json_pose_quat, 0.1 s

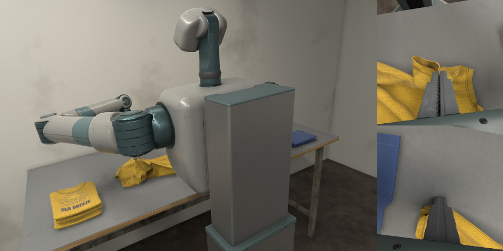R 397 -136 14, 1 0 -100, 1 100 0, 0. L 510 129 133, -38 0 -93, 1 100 0, 2. Base. Camera -577 422 665, 83 -44 -34, -49 -87 -8
{"right": {"position": [0.397, -0.136, 0.014], "rotation": [0.005, 0.004, 1.000, 0.000], "gripper": 0.000}, "left": {"position": [0.510, 0.129, 0.133], "rotation": [0.192, -0.007, -0.981, 0.000], "gripper": 0.002}, "base": [0.000, 0.000, 0.000]}

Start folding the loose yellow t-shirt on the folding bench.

{"right": {"position": [0.388, -0.136, 0.012], "rotation": [0.000, 0.004, 1.000, -0.001], "gripper": 0.001}, "left": {"position": [0.511, 0.129, 0.134], "rotation": [0.192, -0.006, -0.981, -0.001], "gripper": 0.000}}
